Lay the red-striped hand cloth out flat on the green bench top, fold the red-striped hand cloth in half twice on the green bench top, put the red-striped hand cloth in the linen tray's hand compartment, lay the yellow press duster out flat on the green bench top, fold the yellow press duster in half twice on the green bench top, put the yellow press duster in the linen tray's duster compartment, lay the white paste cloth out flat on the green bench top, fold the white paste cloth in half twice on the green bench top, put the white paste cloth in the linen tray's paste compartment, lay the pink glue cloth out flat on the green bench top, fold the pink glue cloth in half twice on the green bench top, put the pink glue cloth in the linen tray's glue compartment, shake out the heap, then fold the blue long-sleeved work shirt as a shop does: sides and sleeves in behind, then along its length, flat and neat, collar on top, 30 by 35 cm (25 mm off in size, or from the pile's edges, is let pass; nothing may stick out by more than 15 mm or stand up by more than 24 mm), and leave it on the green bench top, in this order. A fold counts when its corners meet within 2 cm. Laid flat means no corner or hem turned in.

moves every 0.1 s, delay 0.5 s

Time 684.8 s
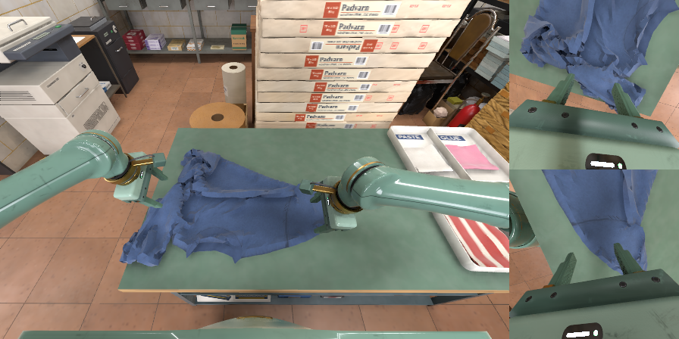C550 R539628311482596521501479598070e618569280 L440624330519596519498520402070e381573262 E500550

R500500500500500501496 L500499499500500500496
R499505499504498501500 L496504496
R499513497511495502492 L492511493500500500496
R498517495515493503500 L490515490
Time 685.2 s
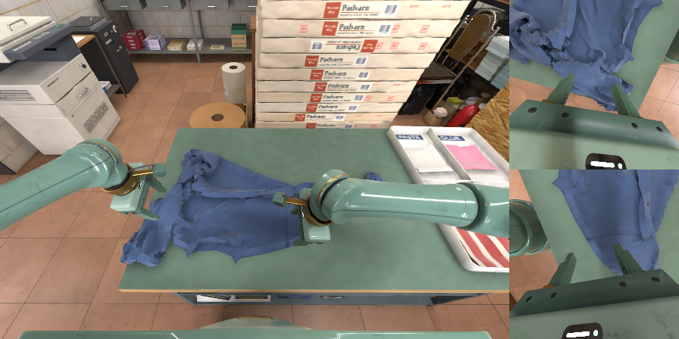C550 R531630307483597519501481598070e612572285 L440626325519597514498515401070e380573261 E500550

R497518494517493503493 L490515489500500500496
R497517494517493503500 L490515489
R497516495517493503496 L489516490500500500496
R496516494517492504500 L489517489
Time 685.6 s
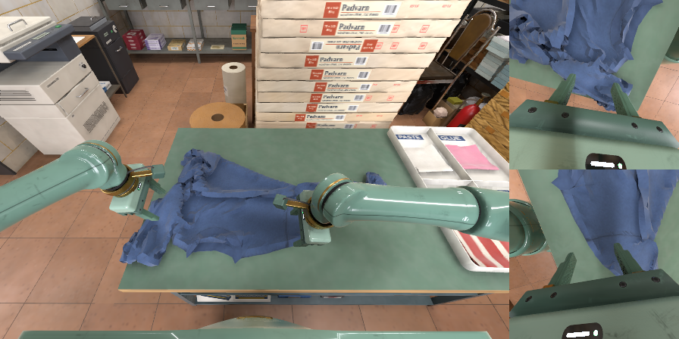C550 R531633307480595525498475597065e613575282 L438628323519597514498515401062e379572259 E500550

R496516494517492504496 L489517489501500500496
R497516494517493503500 L489516489
R497516494516493503500 L489516489500500500500
R497515496512494502500 L492515492
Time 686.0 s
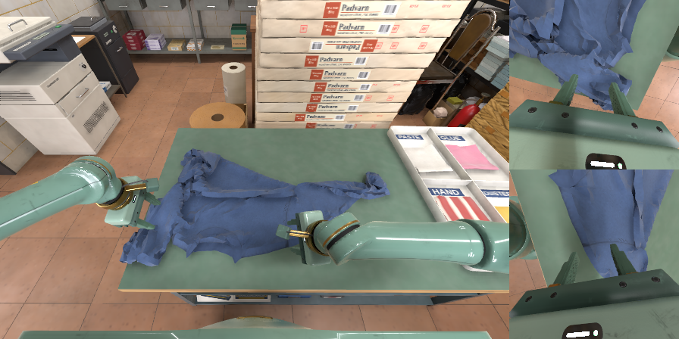C550 R530640305474587542491455589054e615581275 L434634319519597514498515401054e377572255 E500550

R498513500 L497514496
R499512503 L500513499
R499511504 L501513500
R499511503 L501513500
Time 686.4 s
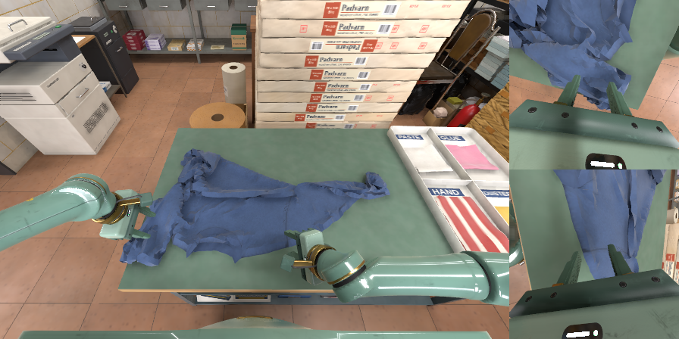C550 R528647302465574558485434574050e617586266 L430641315519597515498516401050e375571250 E500550

R500511503 L500513499
R499508506 L500511499
R498503509 L500509500
R497500511e496497509 L500508501
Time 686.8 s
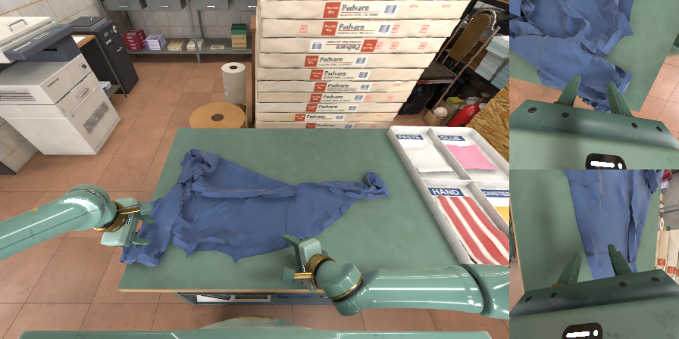C550 R527653303462569562483429568050e616589263 L428647313519597515498515401050e375572248 E500550

R497499512 L500508501
R497499513 L501508500
R497500512 L501507500
R497500512 L500506500
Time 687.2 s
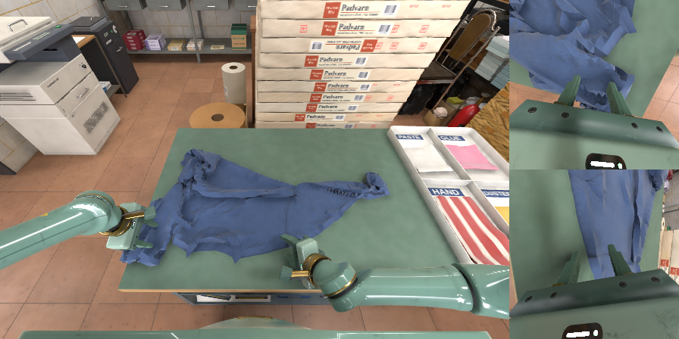C550 R527657305462569562483429568050e614591264 L428653313519597515498515401050e377576248 E500550

R497500512 L500506499
R498500508 L500505499
R499499504 L500502499
hold
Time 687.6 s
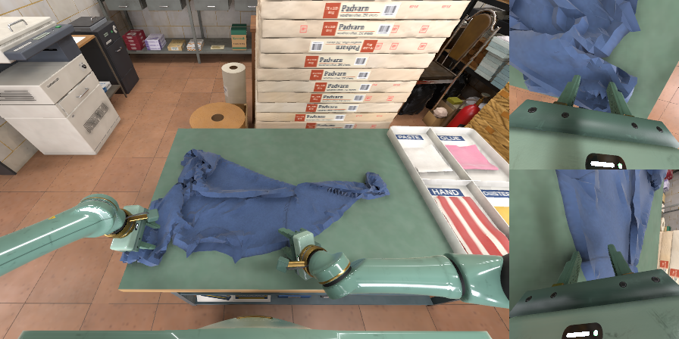C550 R525657311462569562483429568050e612590268 L429657314519597515498515401050e378578248 E500550

hold
R500500499
R500500499500500500503
R500502499495501498500
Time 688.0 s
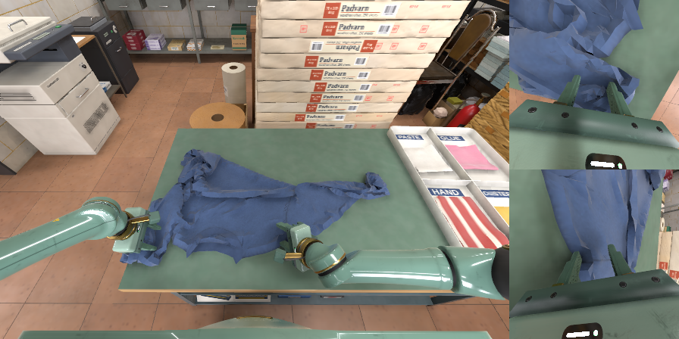C550 R525657314462569562482429568050e611590269 L429659314519597515498515401050e379579248 E500550

R500503500488502495495
R500505499484502493500
R501505499483501493497e490487524
R501504498483501493500
R500503499483502493500
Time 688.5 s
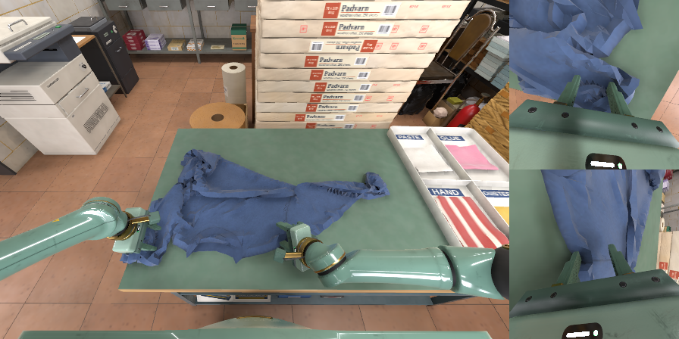C550 R524657314462569561483429569052e611590270 L429659313519597515498515401050e379579248 E500550

R499503499484502493500
R500503500486501493500
R501503500487500493500
R501503500488500493500
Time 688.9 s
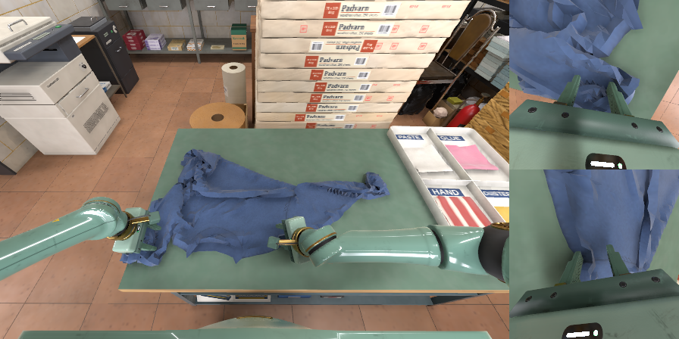C550 R525659314470584545478449583045e608586277 L429659313519597515498515401050e379579248 E500550

R500503500488501494500
R499502501488501494500
R499502501490500495500
R500503500493500496500
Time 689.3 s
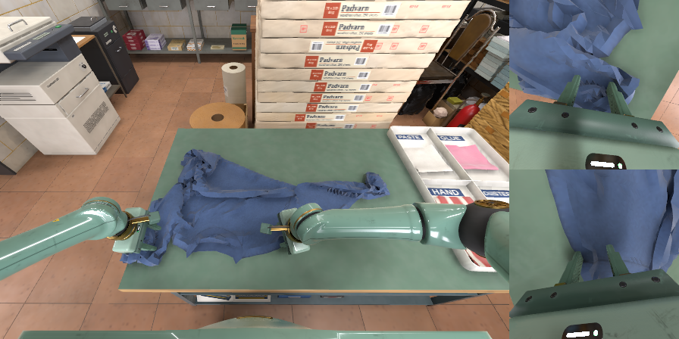C550 R525660314482596523476473593045e600581287 L429659313519597515498515401050e379579248 E500550

R500504500494500497500
R501504500495500497493 L500500500500500500493
R501503498497500498500 L500500500
R501503496498500499493 L500500500500500500488
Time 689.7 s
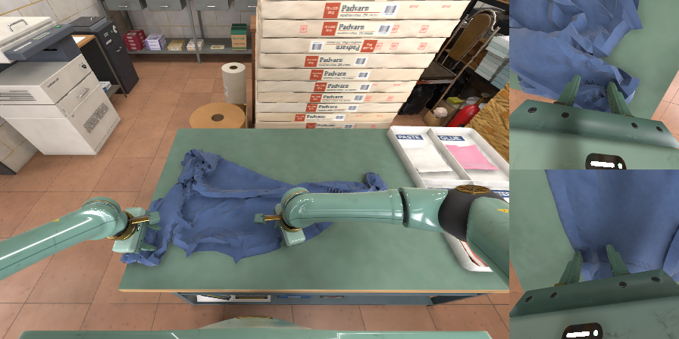C550 R524661314489599509475489596045e595580291 L429659313519597515498515401050e379579248 E500550

R501503495
R502503494500500500493 L500499500500500500492
R502503494
R502502494499500500494 L501499500500500500493
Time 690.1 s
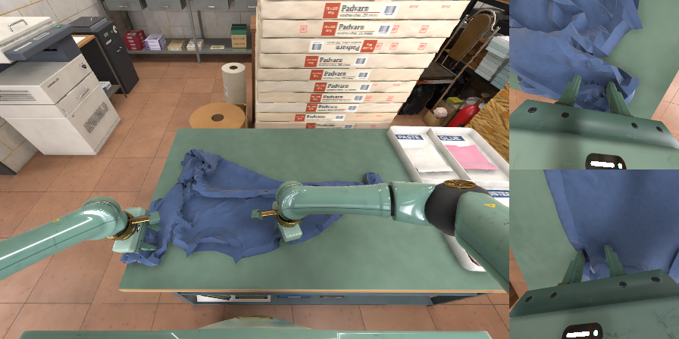C550 R524662315494600501475498597038e591579294 L429659314519597515498515401043e379579248 E500550

R503502494
R503502494500500500493 L500500499500500500493
R502502494
R501502495499500500496 L500500500500500500493
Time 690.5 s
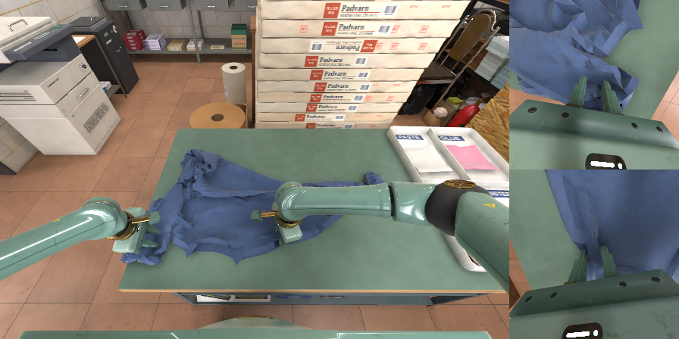C550 R524662313494600500475498597024e591579294 L429659314519597515498515401028e379579248 E500550

R501502495
R502502495500500500495 L500499500500500500495
R502502494
R502501494
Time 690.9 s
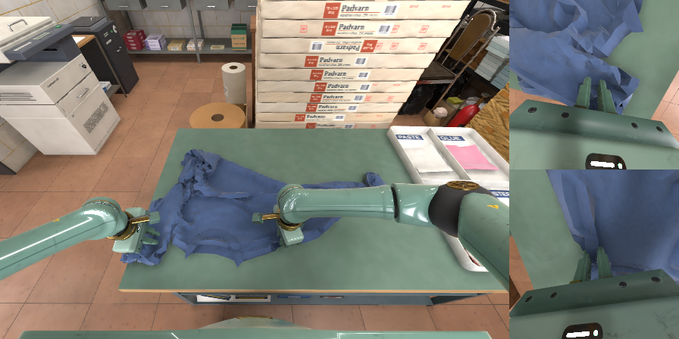C550 R525662312494600500475498597012e592579293 L429659313519597515498515401014e379579248 E500550

hold
hold
hold
hold
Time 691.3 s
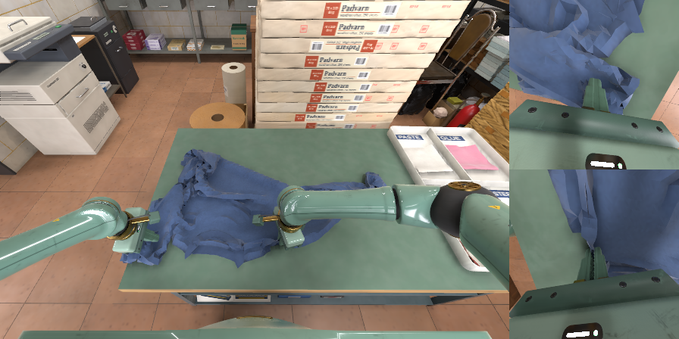C550 R525662310494600500475498597003e592579293 L429659313519597515498515401000e379579248 E500550

R502498499 L502502501
R503495499 L504505503
R503493499 L506505504
R502493499 L506504504
R502493500 L506505504
R504493500 L504505504
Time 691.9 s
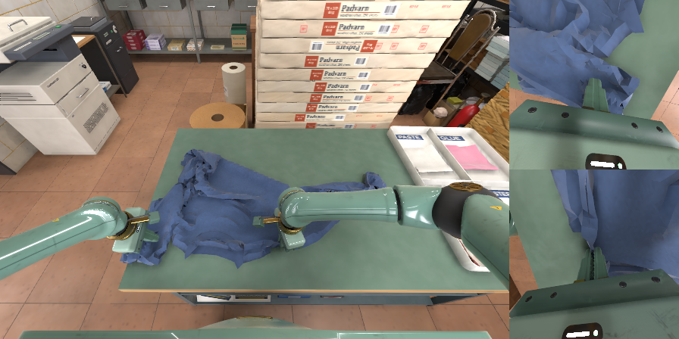C550 R526662309494600500475499597003e593579292 L429659313519597515498515401000e379579248 E500550

R510495500500501500500 L502502503
R516498500500502500500 L498500501
R518499499499502500500 L496501500
R518499499499502500500 L496501499
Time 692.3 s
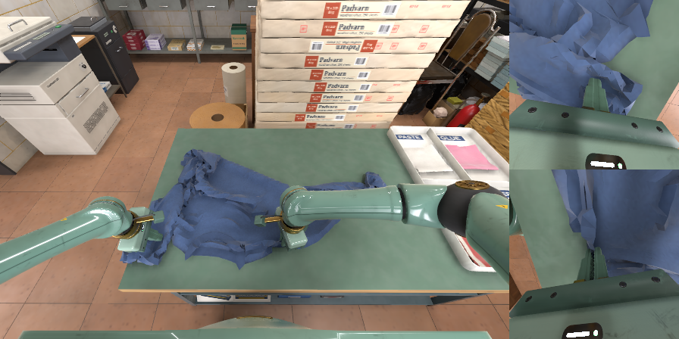C550 R527660309494600500475499597003e595578292 L431661315519597514498515401000e381581250 E500550

R518499499500502499500 L496501499
R518499499 L496501499
R518498499500502500500 L496501499
R518498500 L496501499
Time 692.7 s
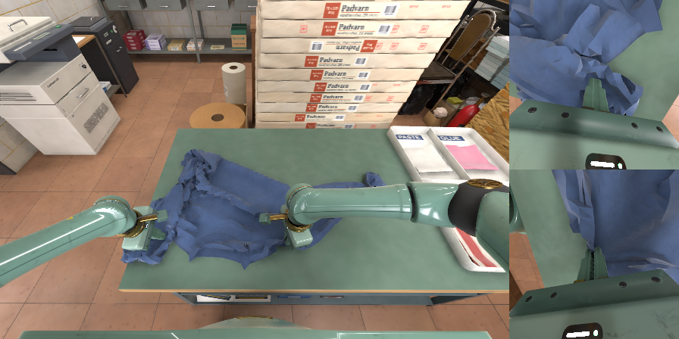C550 R531658309494600500477499597003e600576291 L431662316519597514498515401000e382582250 E500550

R519499500500502500500 L496501499
R519499500500502500500 L496501499
R519498500500502500500 L496501499
R518498500500502499500 L496502499
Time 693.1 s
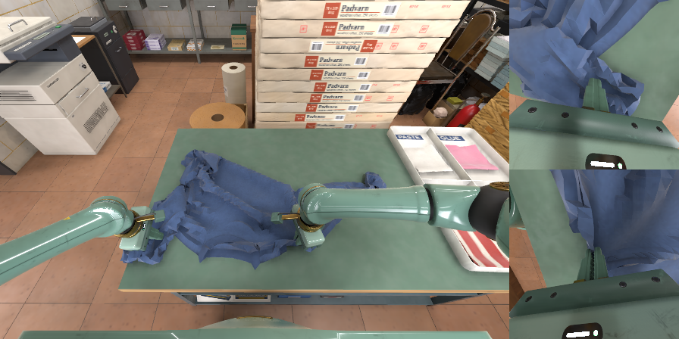C550 R539658309494600500479499598003e606574288 L430662316519597515498515401000e381582250 E500550

R511499500
hold
hold
hold
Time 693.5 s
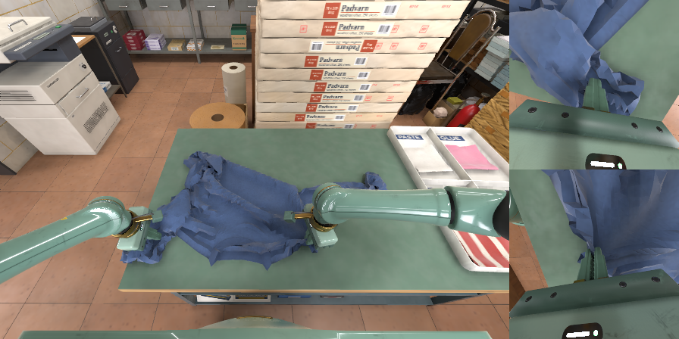C550 R546657309494600500482499598003e611573285 L428662316519597515498515401000e381581250 E500550

hold
hold
L500500499
L501491499499502501500
L504481499499504502500
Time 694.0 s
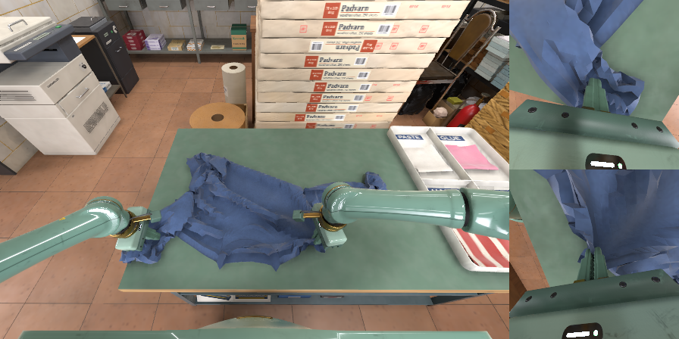C550 R551657309495600500483499599003e614571283 L427662316519597515498515401000e380581249 E500550

L506475500499504502500
L507475500498504501500
L507475499498504501500
L508477499498505502515
L516486499498509503500
L526497500497512504521
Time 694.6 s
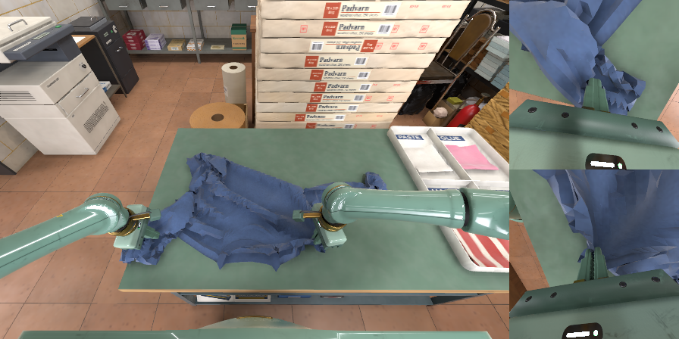C550 R551657309495600500483499599003e614571283 L429657316518598513494514401000e379578251 E500550

L531502500496514504500
L532503501496514504516
L531502500496514504500e524518521
L529503499496513504500
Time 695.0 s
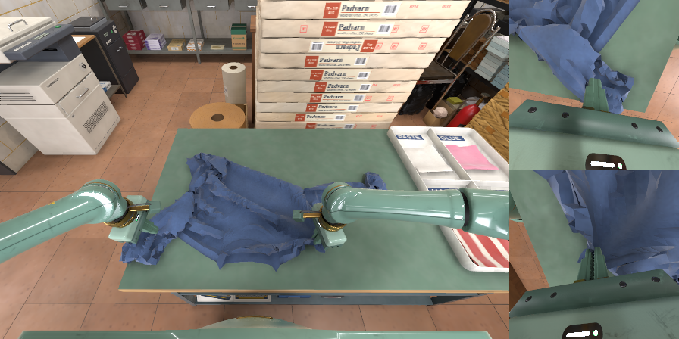C550 R551657309495600500483499599003e614571283 L432647316516598509487511401015e379576254 E500550

L519511499497510504500
L508520500498507503500
L501524499499506502500
L500523499499506501500
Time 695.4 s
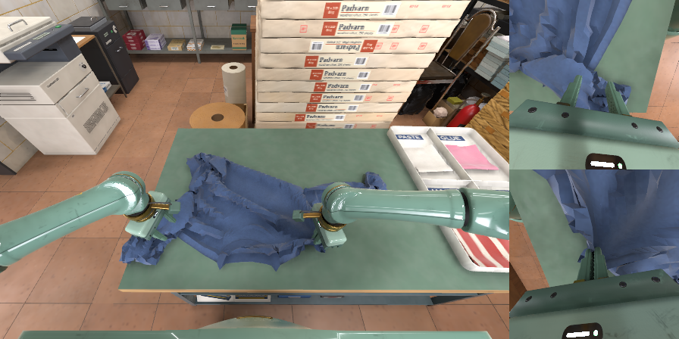C550 R551657309495600500483499599003e614571283 L445648316511599501467505406046e388584263 E500550

L501517499
L501510500
L500506501
L500506501
